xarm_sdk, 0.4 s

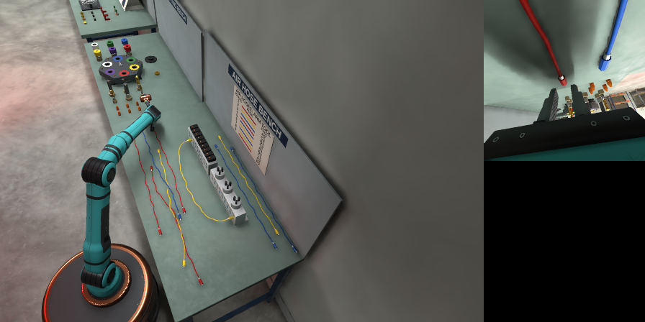R 740 654 38, 15 66 -74, -98 21 0, 26. Base. Camera 204 -811 1450, 45 45 -77, 78 -62 9
arm.set_servo_cartesian([740.2, 654.4, 37.5, -179.8, 42.3, -102.2])
arm.set_gripper_position(198)
base.move(0.0, 0.0, 0.0)

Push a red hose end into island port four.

arm.set_servo_cartesian([740.6, 654.0, 17.6, -179.9, 42.2, -101.8])
base.move(-0.1, 0.0, 0.0)
